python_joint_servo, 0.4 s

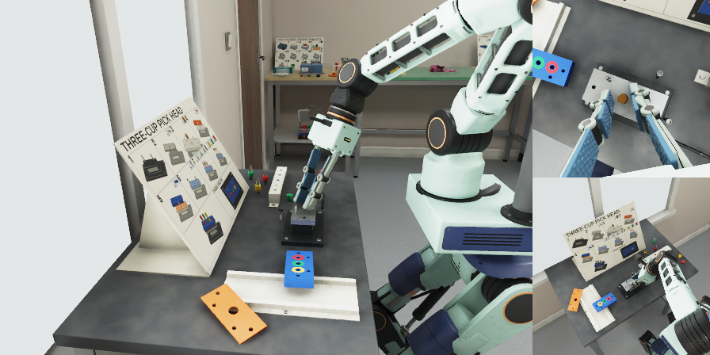R joints 76 -38 69 146 74 53 92, 375 107 931, 38 23 -90, 53 -85 0, 27. Torso joints 279. Camera 389 923 1314, 9 -92 -38, -100 -8 -2
arm.servo_j([1.333, -0.666, 1.208, 2.541, 1.294, 0.928, 1.608])
arm.gripper.move(0.027)
torso.move(0.279)

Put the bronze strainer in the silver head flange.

arm.servo_j([1.336, -0.665, 1.212, 2.542, 1.295, 0.926, 1.606])
arm.gripper.move(0.023)
